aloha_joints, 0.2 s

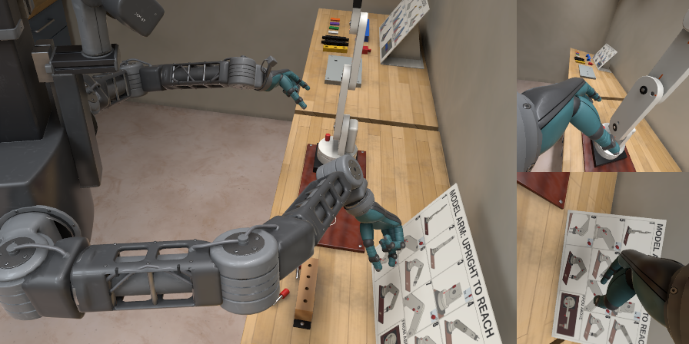R joints 97 16 -105 71 -123 78 -160, 690 -136 180, 6 -70 -71, 89 37 -28, 15, tips 15 26 124, 15 68 125, 6 43 74, -10 40 66. L joints 36 67 -29 110 24 -68 124, 646 433 266, 76 -27 -59, -33 -94 0, 64, tips 15 7 124, 15 -100 125, 6 -43 74, -10 -40 66. Torso joints 393. Base. Camera 281 -771 978, 15 77 -63, 99 -17 3
[0.635, 1.161, -0.511, 1.919, 0.428, -1.191, 2.168, 0.67, 0.015, 0.007, 0.124, 0.015, -0.100, 0.125, 0.006, -0.043, 0.074, -0.010, -0.040, 0.066, 1.685, 0.273, -1.832, 1.232, -2.144, 1.360, -2.800, 0.16, 0.015, 0.026, 0.124, 0.015, 0.068, 0.125, 0.006, 0.043, 0.074, -0.010, 0.040, 0.066, 0.393, 0.000, 0.000, 0.000]

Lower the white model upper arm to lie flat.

[0.604, 1.119, -0.493, 1.848, 0.342, -1.052, 2.230, 0.67, 0.014, 0.008, 0.125, 0.015, -0.101, 0.125, 0.006, -0.043, 0.074, -0.010, -0.040, 0.066, 1.685, 0.273, -1.832, 1.232, -2.144, 1.360, -2.800, 0.16, 0.015, 0.026, 0.124, 0.015, 0.068, 0.125, 0.006, 0.043, 0.074, -0.010, 0.040, 0.066, 0.393, 0.000, 0.000, 0.000]
